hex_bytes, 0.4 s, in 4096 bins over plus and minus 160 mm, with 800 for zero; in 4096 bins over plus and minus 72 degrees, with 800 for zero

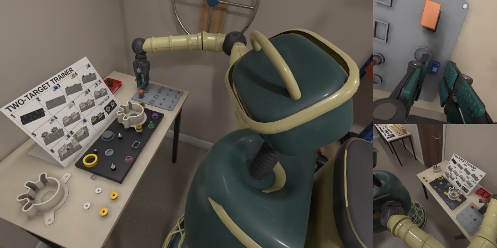R -201 691 1015, 0 100 0, -95 0 31, 27. Base. Camera 737, 7 70 71, 100 -9 0

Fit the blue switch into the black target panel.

8097F58BE800800800C15800800800
